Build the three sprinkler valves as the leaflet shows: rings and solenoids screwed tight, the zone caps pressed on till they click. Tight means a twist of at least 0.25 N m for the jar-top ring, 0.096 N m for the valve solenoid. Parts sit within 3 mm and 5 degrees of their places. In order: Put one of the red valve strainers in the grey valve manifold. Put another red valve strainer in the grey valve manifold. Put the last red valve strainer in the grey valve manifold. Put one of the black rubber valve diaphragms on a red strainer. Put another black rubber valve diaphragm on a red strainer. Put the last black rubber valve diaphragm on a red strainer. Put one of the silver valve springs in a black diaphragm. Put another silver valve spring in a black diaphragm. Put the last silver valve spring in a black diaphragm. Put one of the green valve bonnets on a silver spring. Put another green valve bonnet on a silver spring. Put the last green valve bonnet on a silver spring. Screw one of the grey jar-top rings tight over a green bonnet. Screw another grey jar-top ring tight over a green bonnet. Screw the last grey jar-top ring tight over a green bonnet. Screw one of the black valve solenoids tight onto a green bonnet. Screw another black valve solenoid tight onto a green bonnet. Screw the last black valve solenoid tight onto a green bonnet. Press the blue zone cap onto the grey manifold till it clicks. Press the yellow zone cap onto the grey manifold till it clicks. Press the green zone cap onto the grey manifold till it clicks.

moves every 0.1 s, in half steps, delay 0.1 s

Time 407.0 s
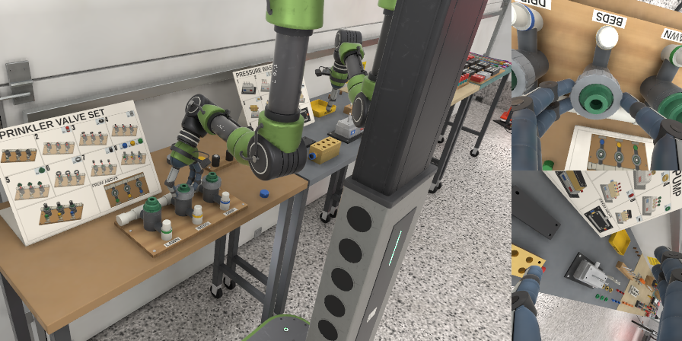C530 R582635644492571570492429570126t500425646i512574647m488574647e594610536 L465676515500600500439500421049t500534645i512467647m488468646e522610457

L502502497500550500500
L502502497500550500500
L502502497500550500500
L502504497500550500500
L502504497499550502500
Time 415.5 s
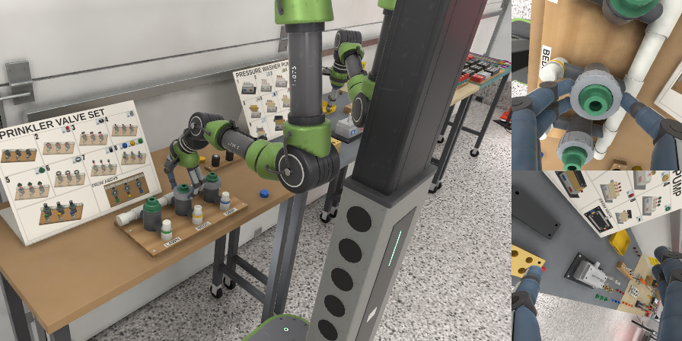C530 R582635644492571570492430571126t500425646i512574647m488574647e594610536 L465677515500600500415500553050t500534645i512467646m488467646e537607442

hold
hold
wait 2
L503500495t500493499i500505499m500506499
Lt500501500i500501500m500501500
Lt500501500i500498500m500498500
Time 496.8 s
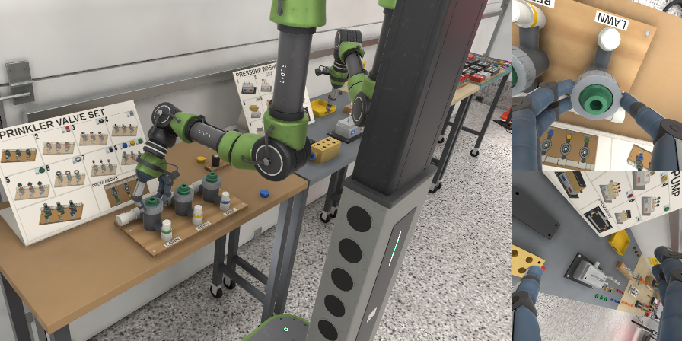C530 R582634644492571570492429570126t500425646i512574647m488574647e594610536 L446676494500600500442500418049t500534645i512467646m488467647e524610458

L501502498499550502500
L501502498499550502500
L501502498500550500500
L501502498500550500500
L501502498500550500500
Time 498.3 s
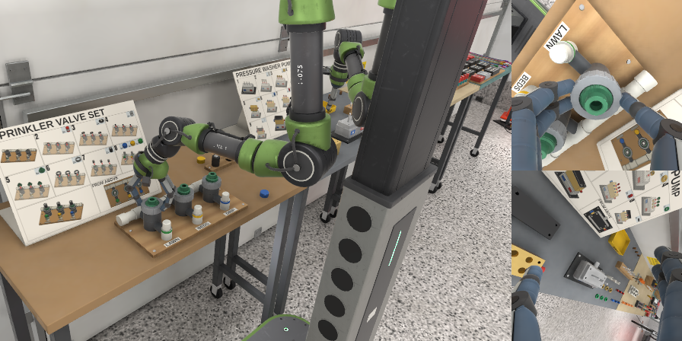C530 R582634644492571570492429570126t500425646i512574647m488574647e594610536 L446676494500600500400500508049t500534645i512467646m488467647e538607451

L504502498500532500500
L504502498500520500500
hold
hold
L502502497500502500500
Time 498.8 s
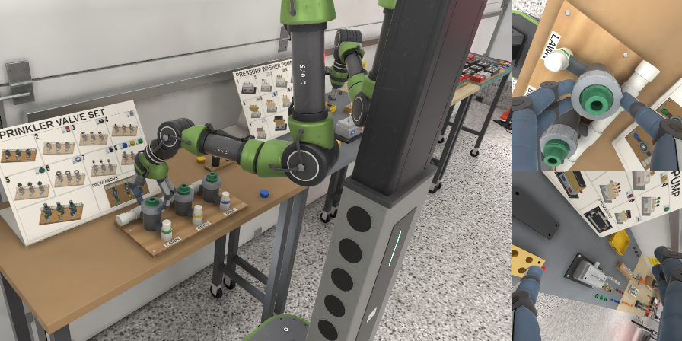C530 R582634644492571570492429570126t500425646i512574647m488574647e594610536 L446676494500600500403500526049t500534645i512468646m488468646e539607451

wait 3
L504502498t500493499i500505499m500506499
L504500498501498498500t500499500i500500501m500500501
L504500498500484500500t500501500i500498500m500498500
L502500497500466500500t500502500i500497500m500497500
L501500498500440500500t500503500i500496500m500496500
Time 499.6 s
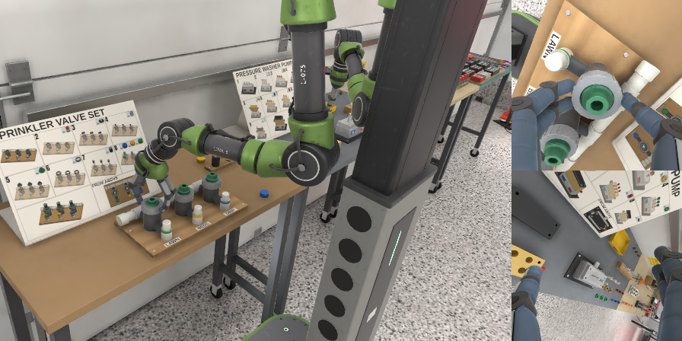C530 R582634644492571570492429570126t500425646i512574647m488574647e594610536 L446676494500600500402500522053t500536646i512466647m488466646e539607451

L501498498500416500500t500507500i500492500m500492500
L501498498500394500500t500507500
L498498499499378502500
L497498501499370502500t500501500
L497498501499368502500
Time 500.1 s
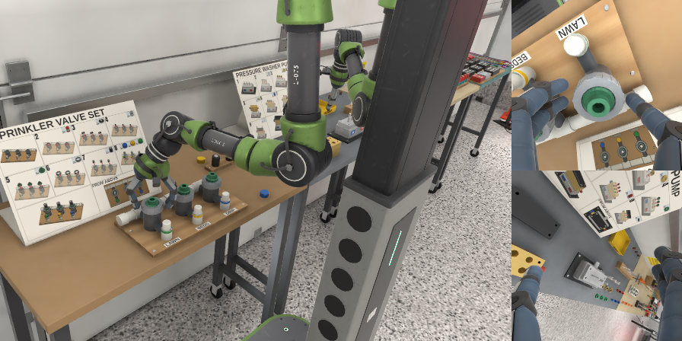C530 R582634644492571570492429570126t500425646i512574647m488574647e594610536 L447676494501600500409501458069t500544646i512459647m488458646e531609453

L498498499499370502500
L498498499497376501500
L501498498498394499500
L501496498498416499500
L501498498499440497500
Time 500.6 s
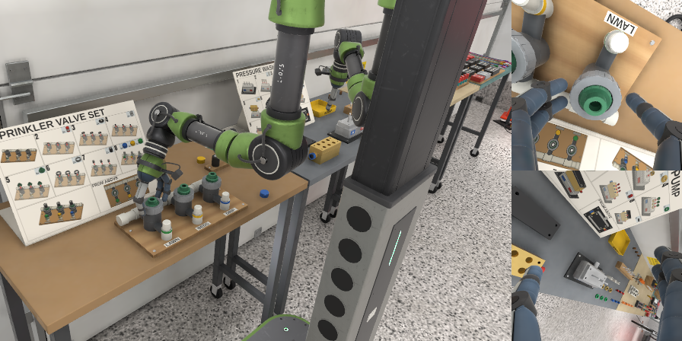C530 R582634644492571570492429571126t500425646i512574647m488574647e594610536 L446676494499600500472500404069t500544646i512458647m488458646e520610461

L501498498501460498500
L501498498501476498500
hold
L503500499
hold
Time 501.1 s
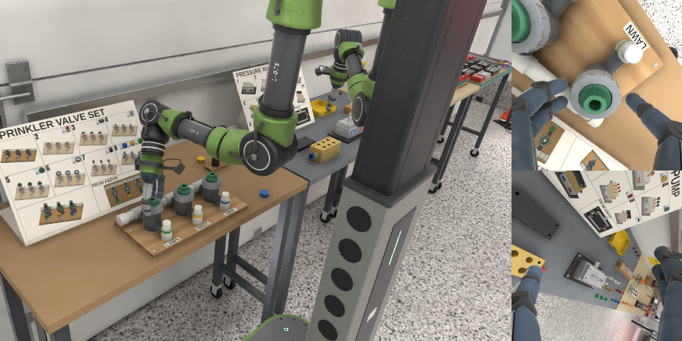C530 R582634644492571570492429570126t500425646i512574647m488574647e594610536 L446676494500600500496500400069t500544646i512458647m488458646e518610463

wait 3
Lt500496500i500504500m500504500
Lt500488500i500512500m500512500
Lt500488500i500512500m500512500
Lt500488500i500512500m500512500
Lt500499500i500501500m500501500
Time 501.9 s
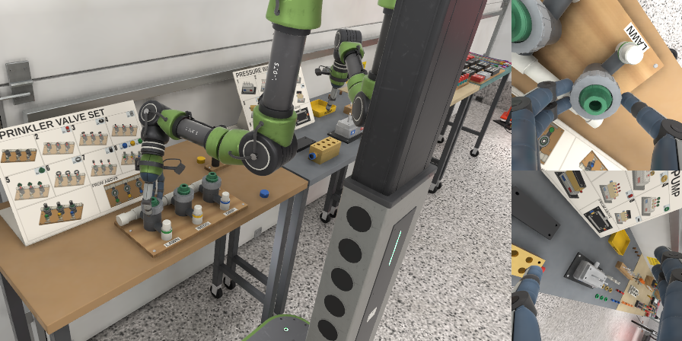C530 R582634644492571570492429570126t500425646i512574647m488574647e594610536 L446676494500600500496500400052t500535646i512466647m488466647e518610463

Lt500494498i500504499m500504499
Lt500489497i500508498m500508498
Lt500485496i500510498m500510498
L501498498500502500500t500486497i500510498m500510498
L501498498499508502500t500486497i500511498m500511498
L501498498499516502500
L500498500500528500500
L500498500500538500500
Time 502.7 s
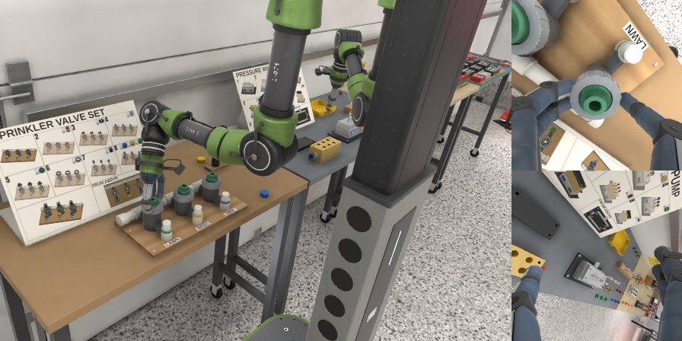C530 R582634644492571570492429570126t500425646i512574647m488574647e594610536 L446676494500600500492500400050t500534645i512467647m488467646e518610462

L500498500500546500500
L500498500499548502500
L502498501500548500500
L503498499500548500500
L503498499500550500500
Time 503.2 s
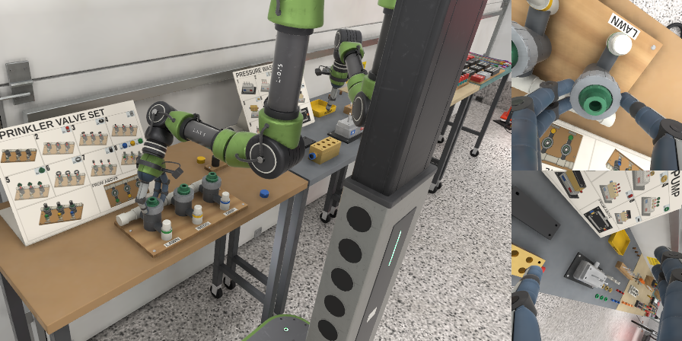C530 R582634644492571570492429570126t500425646i512574647m488574647e594610536 L446676494500600500460500408050t500534645i512467647m488467646e523610459

L503500499499550502500
L503498499499550502500
L503498499501548503500
L503498499502548501500
L503498499500548500500
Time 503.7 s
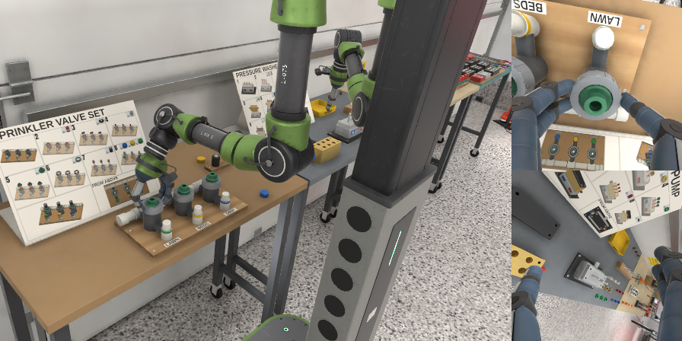C530 R582634644492571570492429570126t500425646i512574647m488574647e594610536 L446676494500600500434500425050t500534645i512467647m488467646e527609456

L503498499500548500500
L503500499500550500500
L503500499502550501500
L503500499502548501500
L504500498502548501500
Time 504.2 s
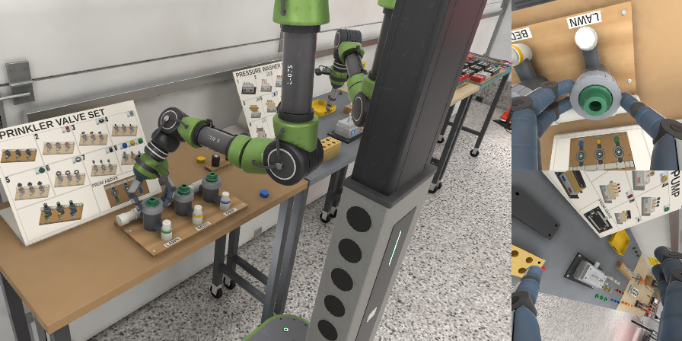C530 R582634644492571570492429570126t500425646i512574647m488574647e594610536 L446676494500600500412500452050t500534645i512467647m488467646e531609453

L504500498499548502500
L504498498499548502500
L504498498500548500500
L504500498500548500500
L504500498500550500500
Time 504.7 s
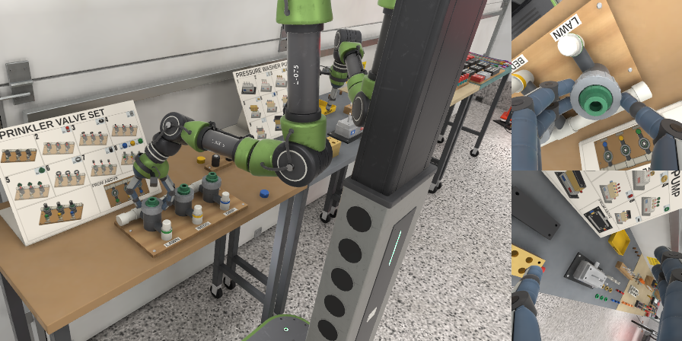C530 R582634644492571570492429570126t500425646i512574647m488574647e594610536 L446676494500600500401500484050t500534645i512467647m488467646e536608451

L504500498502550501500
L504500498502548501500
L504500498502540501500
L504500498500532500500
L504500498500520500500
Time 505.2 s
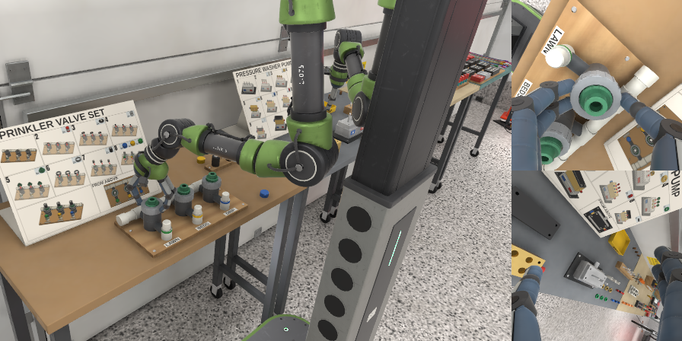C530 R582634644492571570492429570126t500425646i512574647m488574647e594610536 L446676494500600500402500520050t500534645i512467647m488467646e539607451

hold
hold
hold
hold
Lt500489498i500508498m500508498
Lt500496500i500503500m500503500
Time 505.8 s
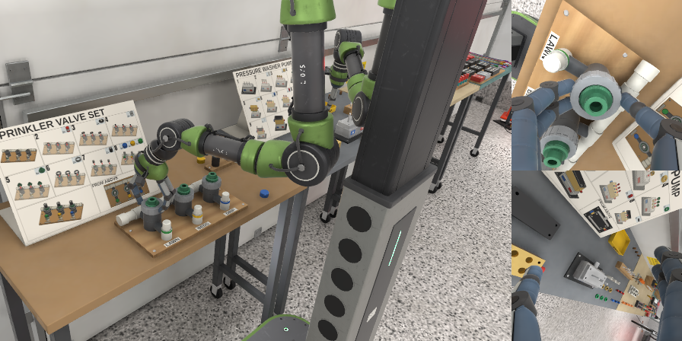C530 R582634644492571570492429570126t500425646i512574647m488574647e594610536 L446676494500600500404500526051t500535646i512467647m488467646e540607451

Lt500501500i500499500m500499500
L504500498t500502500i500498500m500498500
Lt500503500i500496500m500496500
Lt500503500i500495500m500495500
Lt500507500i500492500m500493500
hold
Lt500503500m500496500
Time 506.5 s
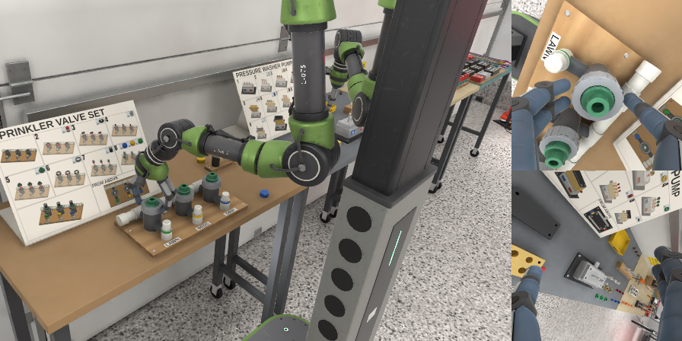C530 R582634644492571570492429570126t500425646i512574647m488574647e594610536 L447676494500600500404500526064t500542646i512460647m488460646e540607451

hold
L501498498500498500500
L501498498500484500500
L501498498500466500500
L500498500500440500500
L500498500500416500500
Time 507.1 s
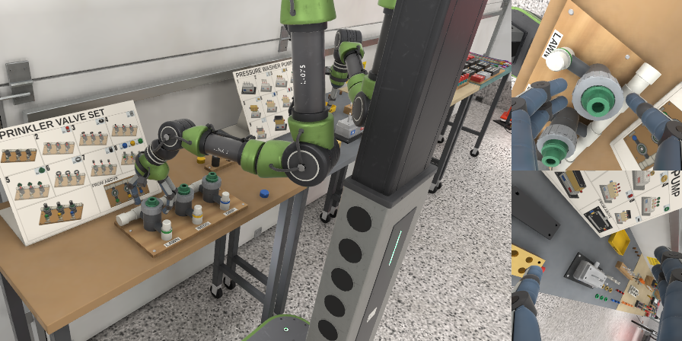C530 R582634644492571570492429570126t500425646i512574647m488574647e594610536 L447676494500600500402500519069t500544646i512458647m488458646e539607451

L500498500500394500500
L498498499499378502500
L497498501499370502500
L497500498499368502500
L498500499499370502500
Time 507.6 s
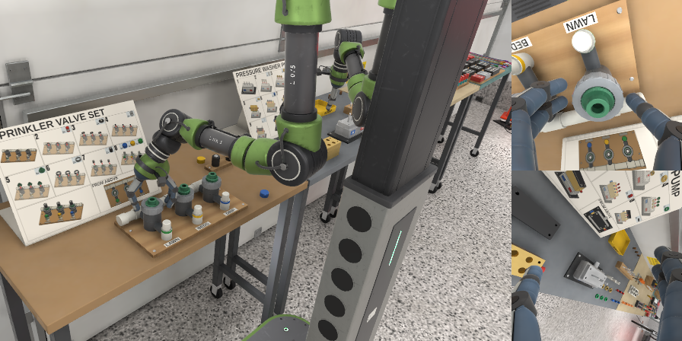C530 R582634644492571570492429570126t500425646i512574647m488574647e594610536 L447676494500600501419501442069t500544646i512458647m488458646e529609455

L498498499497376501500
L500498500498394499500
L501498498498416499500
L504498498499440497500
L504498498499458497500
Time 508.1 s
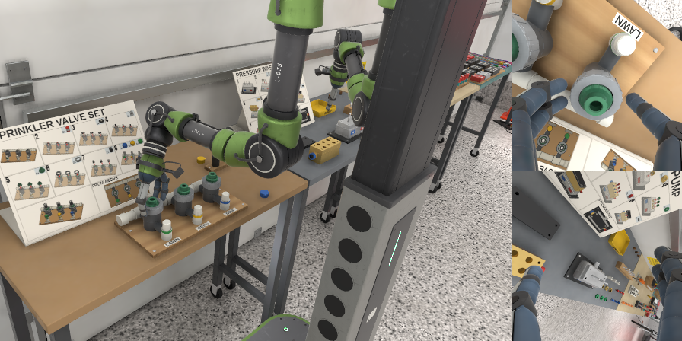C530 R582634644492571570492429570126t500425646i512574647m488574647e594610536 L446676494499600500477500403069t500544646i512458647m488458646e520610461

hold
hold
L501500498500496500500
hold
hold
